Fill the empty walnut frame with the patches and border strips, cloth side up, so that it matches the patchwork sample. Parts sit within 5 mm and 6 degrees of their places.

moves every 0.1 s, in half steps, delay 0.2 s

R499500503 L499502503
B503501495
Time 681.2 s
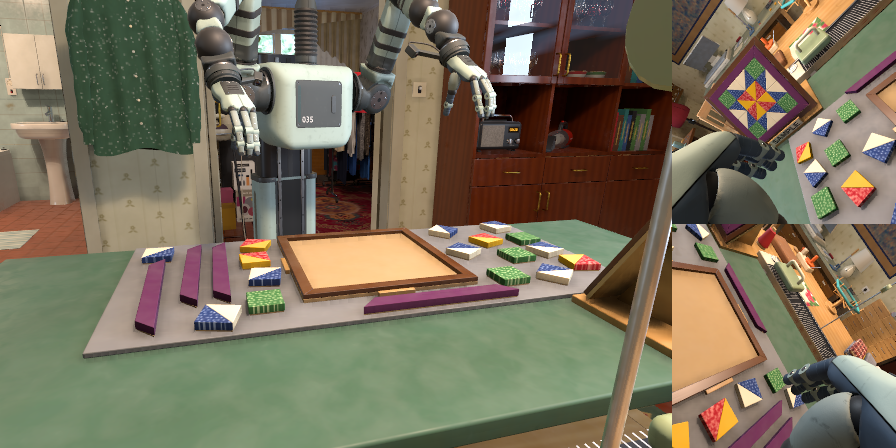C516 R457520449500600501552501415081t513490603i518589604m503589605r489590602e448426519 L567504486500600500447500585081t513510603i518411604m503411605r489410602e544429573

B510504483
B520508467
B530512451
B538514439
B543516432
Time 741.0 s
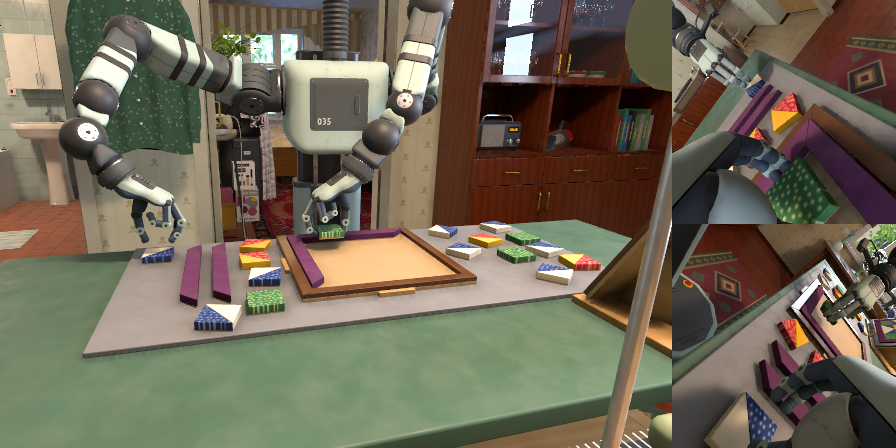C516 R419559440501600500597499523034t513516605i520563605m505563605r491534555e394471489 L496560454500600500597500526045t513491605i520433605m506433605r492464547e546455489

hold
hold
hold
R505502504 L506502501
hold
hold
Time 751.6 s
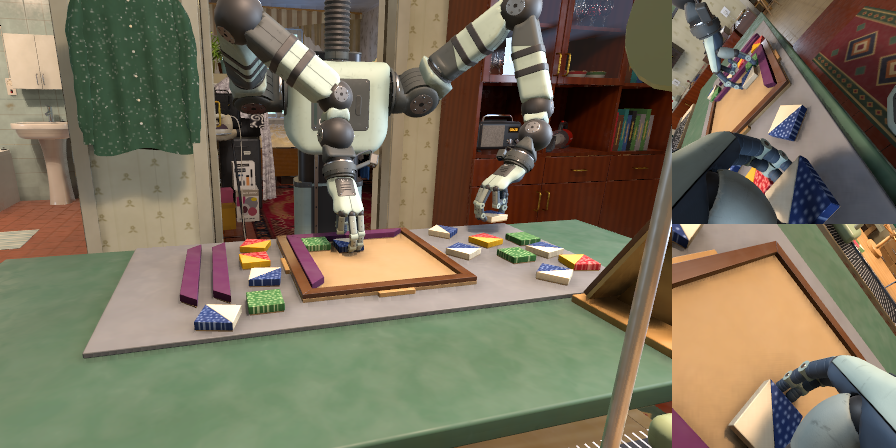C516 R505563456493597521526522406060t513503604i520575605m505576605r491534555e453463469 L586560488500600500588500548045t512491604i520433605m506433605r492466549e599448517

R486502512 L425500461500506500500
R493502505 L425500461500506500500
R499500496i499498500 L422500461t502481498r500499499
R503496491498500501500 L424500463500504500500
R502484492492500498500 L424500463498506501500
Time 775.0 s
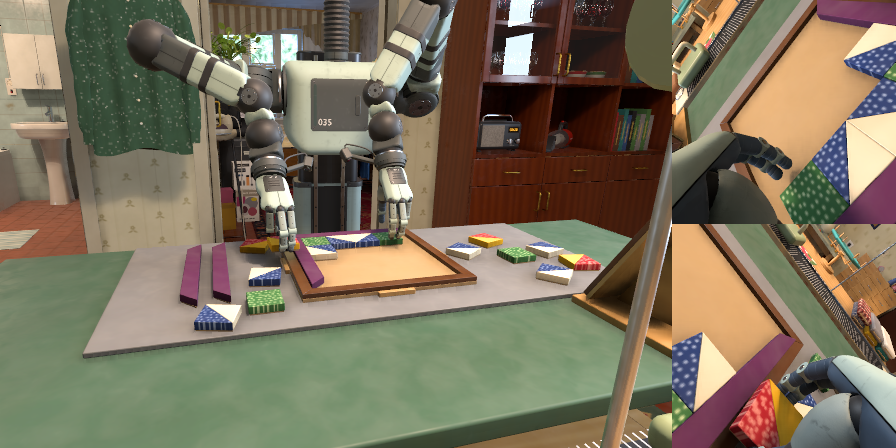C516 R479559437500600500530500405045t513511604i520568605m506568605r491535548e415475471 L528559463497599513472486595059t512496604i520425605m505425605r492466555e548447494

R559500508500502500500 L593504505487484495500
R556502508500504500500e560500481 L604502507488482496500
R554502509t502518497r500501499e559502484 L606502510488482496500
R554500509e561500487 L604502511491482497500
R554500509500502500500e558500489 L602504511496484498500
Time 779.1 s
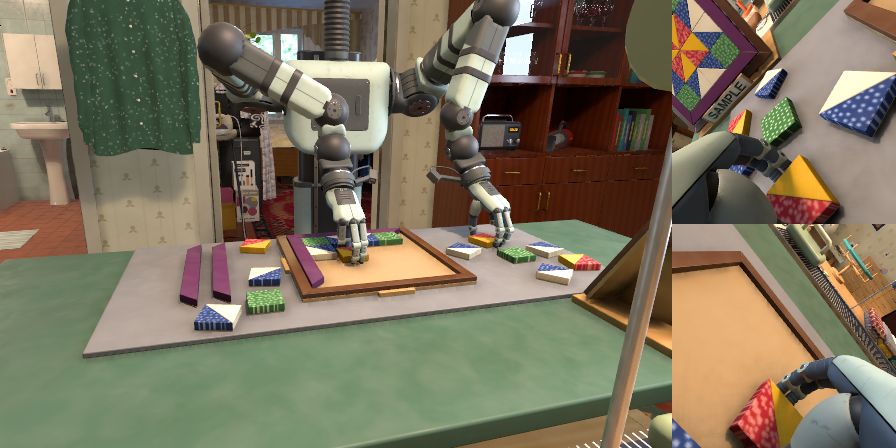C516 R508566440500600499527500404051t514507604i520571605m506571605r491536547e448478463 L579567467500600500444500583046t513490605i520432605m505431605r492466555e580454496

R500500500503500501500t499499500r500498505 L498498501t501482497r500500498
R502494499515500504500t500501500r500499504 L498480501r500500498
R505486497529500507500t500502500r500500503 L497464502500502500500r500500498e509468530
R503486501531500506500m500499500 L490466500500508500500
R500490510523498506500m500497500 L481478496500518500500r500500498
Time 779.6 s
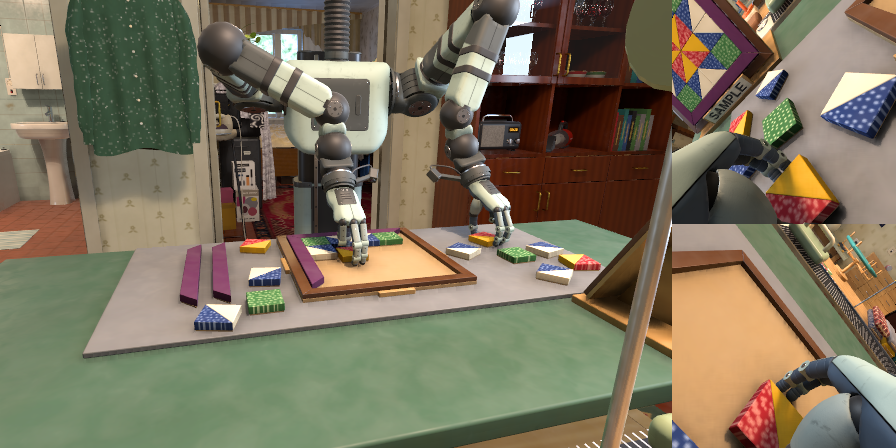C516 R508565440498600507527507404062t513502604i520575605m505578605r491533554e448477464 L579564467500600500444500583045t513489604i520432605m505432605r492466551e581451499

R491496523512498504500 L466488489500534500500
R485500532 L454492486500546500500
R484502530e486502500 L448496484500552500500r500499499
R486502522 L445498484498552501500
R492502513 L445500484498552501500
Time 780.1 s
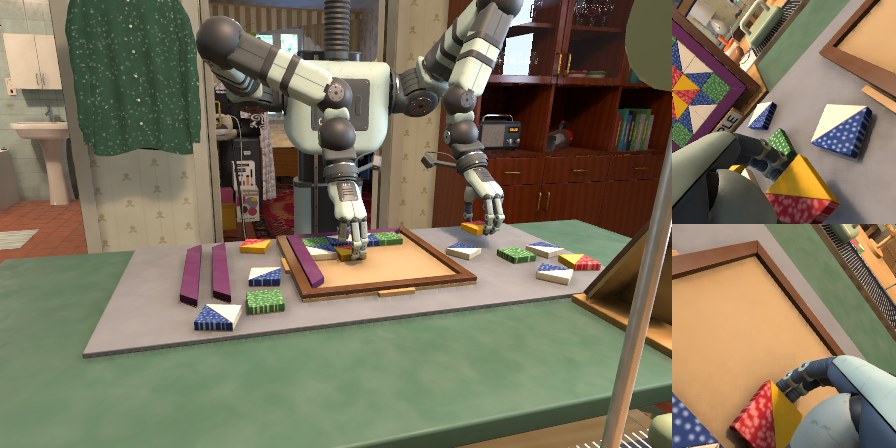C516 R506563445494598521528522406060t513503604i520575605m505576605r491534555e446475464 L571560465500600500468500595045t513489604i520432605m505432605r492466549e587449504

R496500505 L447500483500554500500r499499499
R502498496i499498500m500498500 L447502483500554500500
R505494489 L445500484500554500500
R502484492493500497500 L445500484500554500500
R495476496485502496500 L445502484500554500500
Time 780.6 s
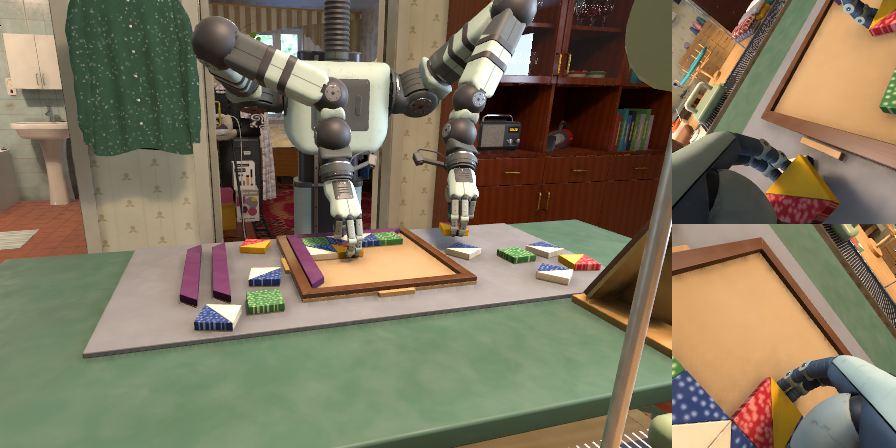C516 R505563446494598521527522406060t513503604i520575605m506576605r491534555e445475464 L557560460500600500516500599045t513489604i520432605m505432605r491465547e594453506

R483482492483504497500 L445502484500552500500
R468494478486506497500 L445500484500552500500
R445502455486508497500 L444500482498552501500
R425502440486512497500 L444502482498552501500
R412502432486514497500e422514510 L445502484500554500500
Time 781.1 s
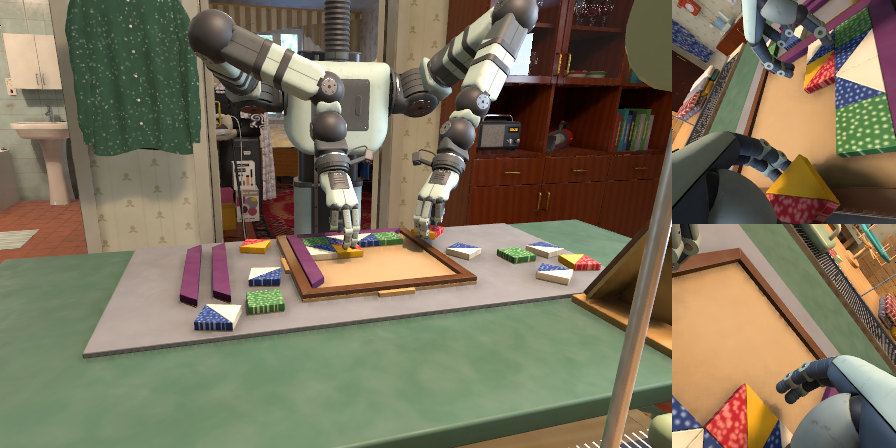C516 R501559441497599510525510404059t513503604i519575605m505575605r491534555e439473465 L543559455500600500561500580045t513489604i520432605m505432605r491465547e591456501

R411502430486514497500 L445502484500554500500
R414504430492514498500 L445502484500552500500
R418504433497512499500 L448502484500550500500e466520468
R438502448500510500500 L462502490500538500500e473518475
R459502468500506500500 L474502494500526500500
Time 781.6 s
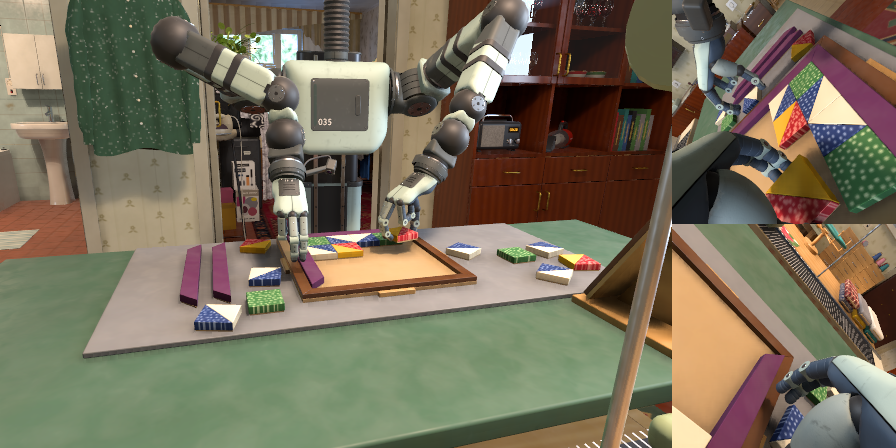C516 R480559422500600500513500401059t513503604i519575605m505575605r491534555e421476468 L529560450500600500591500542045t513489604i520432605m505432605r491465547e582460493

R481500486
R493500497498502501500
L501500502499500503500
hold
L501502502500500500500
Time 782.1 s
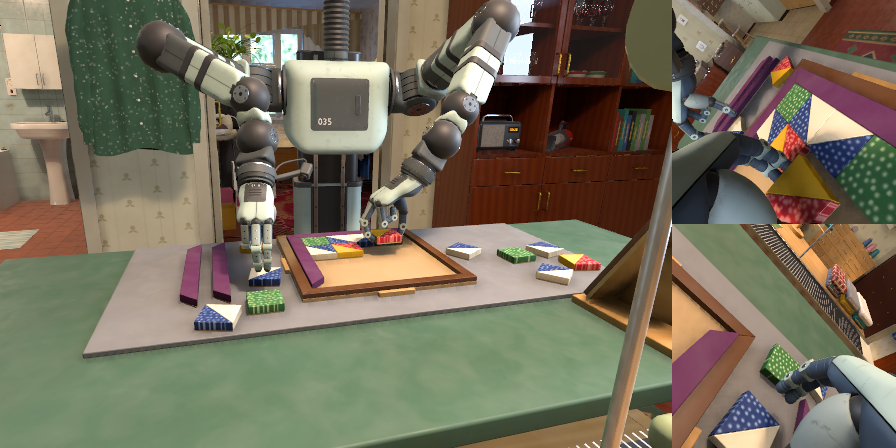C516 R472559416500600500509500400059t513503604i519575605m505575605r491534555e419476469 L524560448500600500596500526045t513489604i520432605m505432605r491465547e580462491

L499502503
hold
hold
R504500502
hold
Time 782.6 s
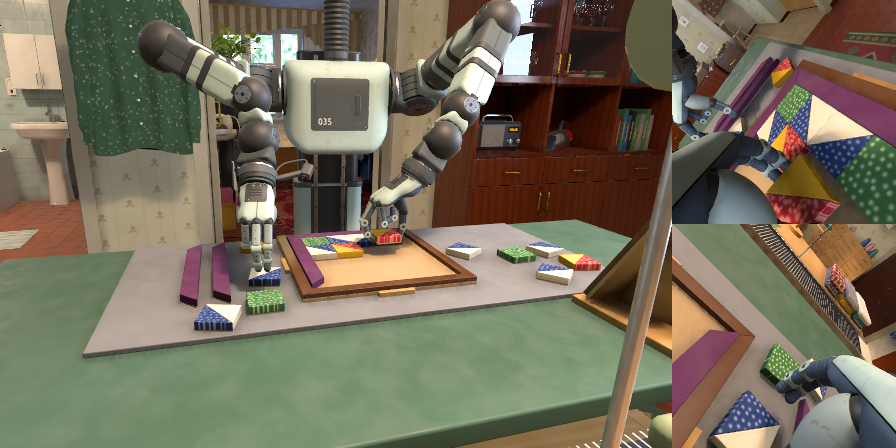C516 R472559416500600500509500400059t513503604i519575605m505575605r491534555e419476469 L524560448500600500597500526045t513489604i520432605m505432605r491465547e580462491

hold
hold
R497512502499498498500 L502508503
R495524503 L502518503
R495532503 L502526503500498500500
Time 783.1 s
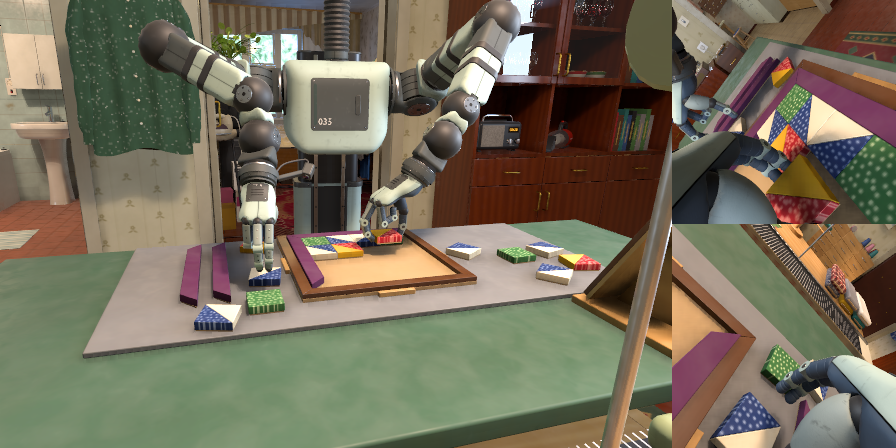C516 R473559416500600500509500400059t513503604i519575605m505575605r491534555e419477469 L524560448500600500597500526045t513489604i520432605m505432605r491465547e580462490

R498532501 L501528502
R501526502 L501524502
R501514502 L499516503
R499506503 L499508503
hold
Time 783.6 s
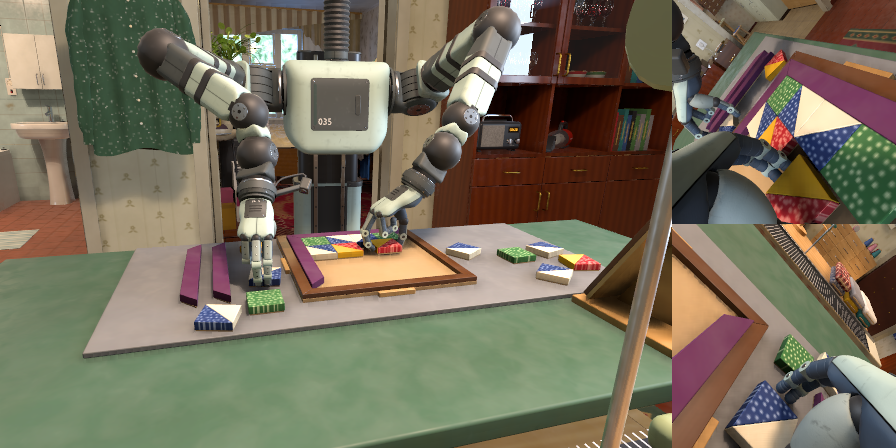C516 R472567416500600500510500400059t513503604i519575605m505575605r491534555e419480468 L524566449500600500596500527045t513489604i520432605m505432605r491465547e579466488

hold
hold
Rt500504500i501496500m500496500 Lt500491499i500505499m500504499
Rt500507500i501492500m500493500 Lt500499500i500500501m500501500
Rt500510500i500493500m500490500 Lt500501500i500499500m500499500
Rt500505500i500495500m500495500 Li500499500
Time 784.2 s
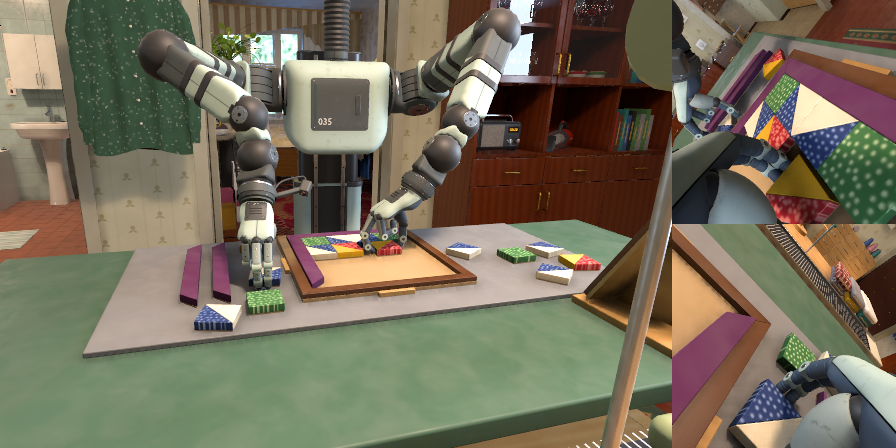C516 R472567416500600500510500400052t513506604i520571605m505571605r491534555e419481468 L524566449500600500596500527046t512490604i520432605m505432605r491465547e579466488

Rt500501500i500499500m499500500 Lt500501500m500499500
Rt500507500i500497500m500498500 Li500499500m500499500
Rt500515499i499494500m500494499r500500497 Lt500505500i500495500m500495500
Rt501519497i499492499m500492498 Lt500506500i500493500m500493500r500501504
Ri499491499 Lt500505500i500493500r501502505
Rt501518497i499490499m500490498r500500498 Lt500501500m500495500r501502505
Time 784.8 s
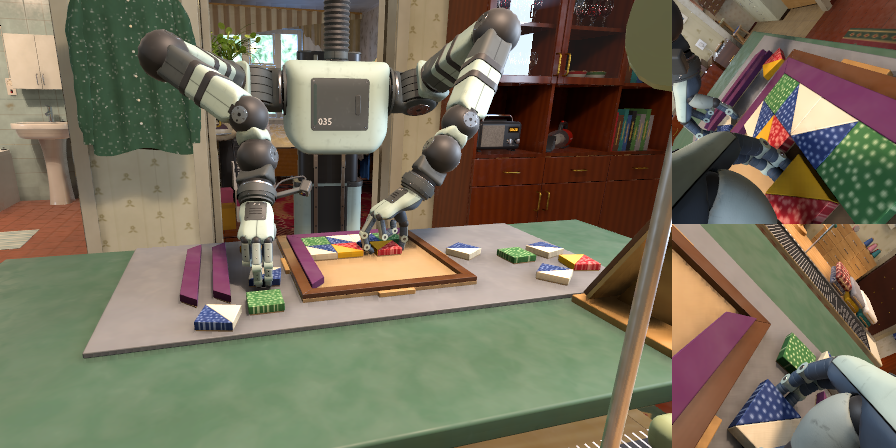C516 R472567416500600500510500400045t513510605i520568605m505568605r491534553e419481468 L524566449500600500596500527056t512495604i520427605m505427605r491465548e579466488

R501490502r500500498 L501496502497500509500i500500499r500500504
R501470502r500500498e493492505 L506490501491500530500i500502500r500500503
R504462502r500500498e495484506 L508488502490500538500m500501500
R508472504500498500500 L504490499491500533500m500502500
R513484505r500501498 L486494497493500522500m500503500r500500501
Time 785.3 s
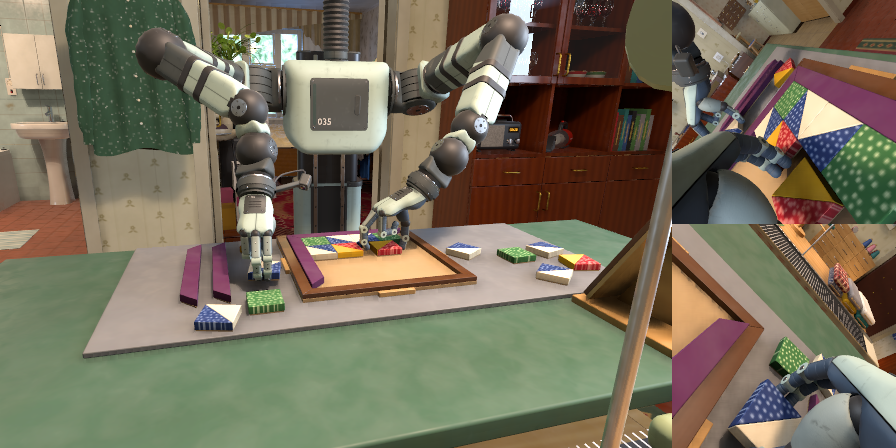C516 R472562416501600500510499400045t513510604i520568605m506568605r491534550e418479469 L524564448483599496595517527060t512496604i520425605m505422605r492466555e588471491

R517492508501496502500 L466498496
R523496509 L458500499499500503500
R524498510500496500500 L465502502
R526498509500496500500r500501499 L481502504
R526500509500496500500 L491500504
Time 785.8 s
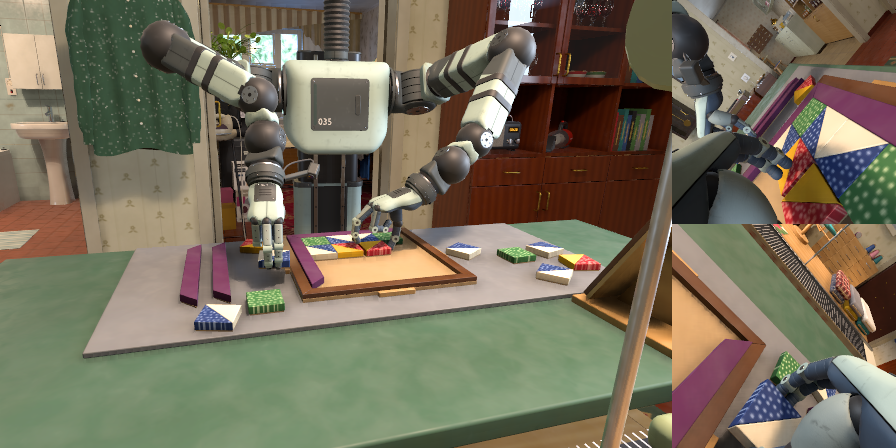C516 R477560418500600500513500401045t513510604i520568605m506568605r491535548e421477468 L517563447474596493593527526059t512497604i520425605m505425605r492466555e588474489

R526500509500496500500 L501500504
R524502510500496500500 L509498503t502497501
R523500509499496498500 L512490504501500494500
R524500510499496498500 L506478505503500486500
R524500510500496500500 L509478506505500482500
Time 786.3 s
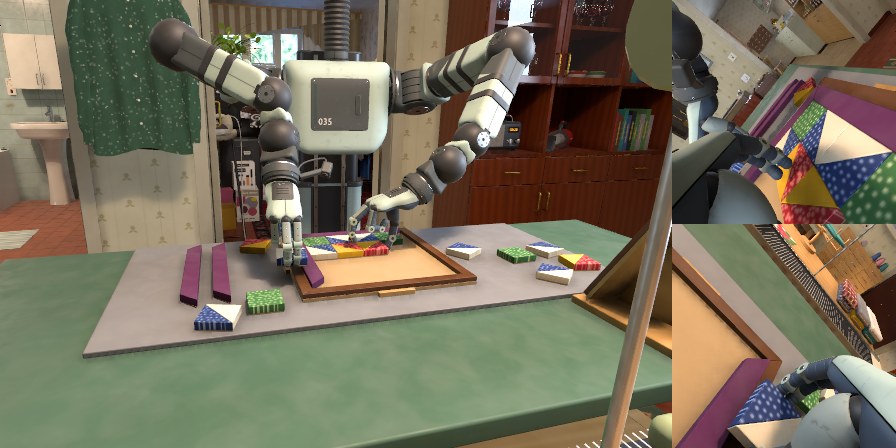C516 R484559420500600500517500401045t513510604i520568605m506568605r491536547e425476467 L518562448475597493593526526059t513496605i520425605m505425605r492466555e588473490

R523502509500496500500 L525488505505498482500
R524502508500496500500 L556498503505494482500t500501500
R526502509500496500500 L588502505506490484500
R527500511500496500500 L609502508506488484500
R526500509500496500500 L618502509505488482500e539480539
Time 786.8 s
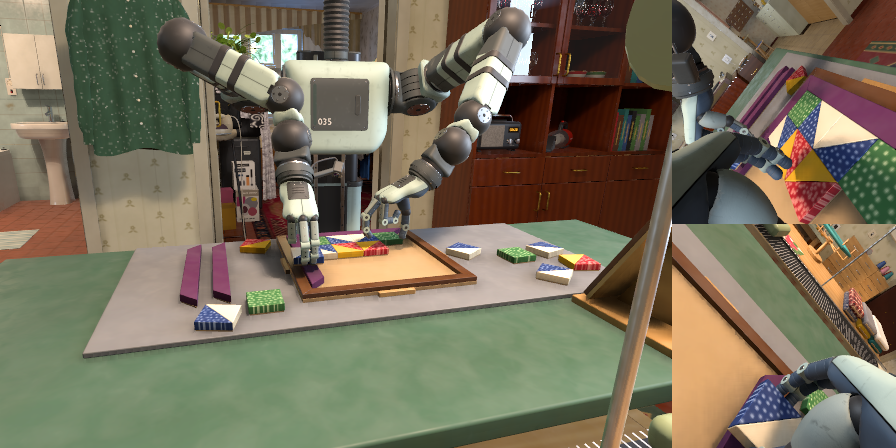C516 R490559421500600500520500402045t513510604i520568605m506568605r491536547e430476466 L529559449491600497595510531059t513496605i520425605m505425605r492466555e588464494

R526500509500496500500 L618502509504490485500e541488540
R523502509500496500500 L619502508503490493500
R523502509500496500500 L619502508501488497500
R524502510500494500500e514508495 L619502508500488500500
R521502510 L618502509500488500500
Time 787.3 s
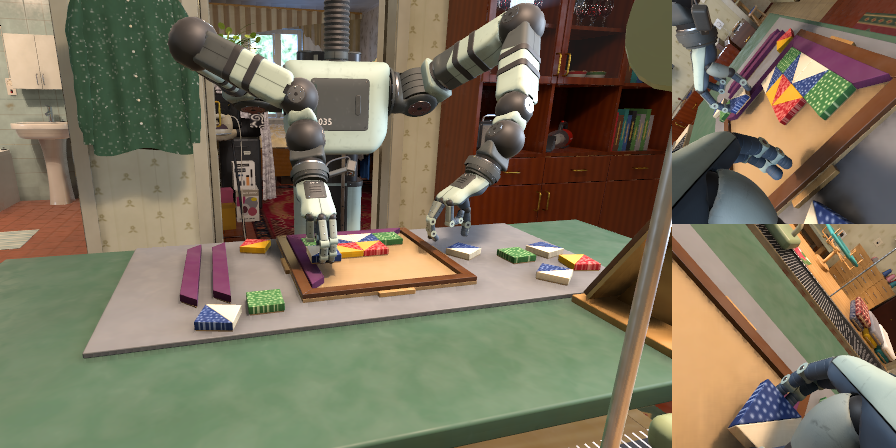C516 R497559423500600500524500403045t513510604i520568605m506568605r491536547e435476465 L561560451500600500591500541059t513497605i520425605m505425605r492466555e600461505

R514502507 L618502509502488499500
R507500503 L617500508502488499500
R501500502 L618500507499488498500
L599502507499490498500
L572502506500492500500
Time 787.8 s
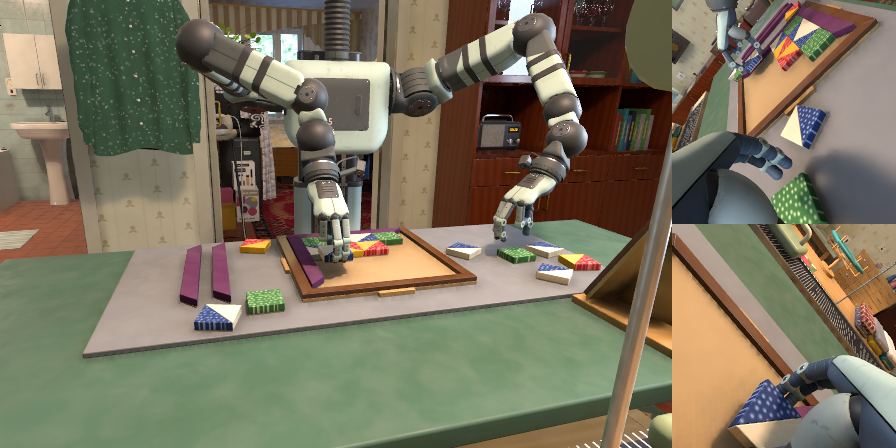C516 R500559425500600500526500403045t513510604i520568605m506568605r491536547e437477464 L593560453500600500586500550059t513497605i520425605m505425605r492466555e610464515

L539502505
L514502503
L501500502
hold
hold
